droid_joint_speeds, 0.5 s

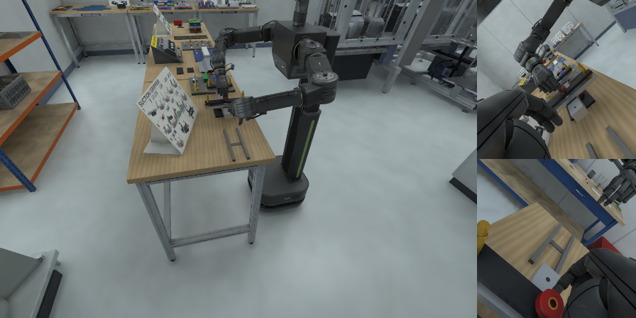R joints 81 27 -93 101 94 -49 -21, 445 48 1011, -2 2 -100, 0 100 2, 16, tips 13 20 104, 12 60 105, 5 37 58, -8 34 53, -18 34 48. L joints 82 77 -91 82 147 -80 -94, 446 355 1070, -1 -34 -94, -1 94 -34, 52, tips 13 -7 105, 20 -71 106, 6 -72 105, -9 -34 55, -18 -33 50. Torso joints 806. Base. Camera 655 1177 1595, -19 -71 -67, -97 23 2

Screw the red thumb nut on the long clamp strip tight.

[0.00, 0.00, 0.00, -0.01, 0.00, 0.00, 0.00, 0.79, -0.036, 0.005, 0.000, 0.033, -0.005, 0.000, 0.000, 0.000, 0.000, 0.000, 0.000, 0.000, 0.000, 0.000, 0.000, 0.00, 0.00, 0.00, -0.01, 0.00, 0.00, 0.00, 0.35, 0.000, 0.000, 0.000, 0.000, 0.000, 0.000, 0.000, 0.000, 0.000, 0.000, 0.000, 0.000, 0.000, 0.000, 0.000, 0.000, 0.000, 0.000, 0.000]
